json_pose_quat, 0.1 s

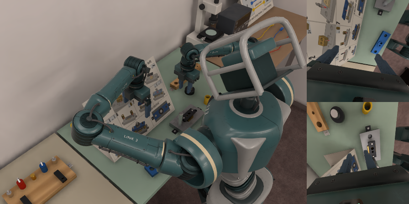R 404 -170 148, -1 1 -100, -100 -8 1, 36. L 405 129 231, 0 0 -100, -100 -8 0, 110. Base. Camera -219 629 1066, 51 -49 -71, -68 -73 1
{"right": {"position": [0.404, -0.170, 0.148], "rotation": [0.001, -0.735, 0.678, 0.006], "gripper": 0.036}, "left": {"position": [0.405, 0.129, 0.231], "rotation": [0.001, -0.735, 0.678, -0.002], "gripper": 0.110}, "base": [0.000, 0.000, 0.000]}

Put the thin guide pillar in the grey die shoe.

{"right": {"position": [0.434, -0.213, 0.147], "rotation": [0.001, -0.735, 0.678, 0.004]}}
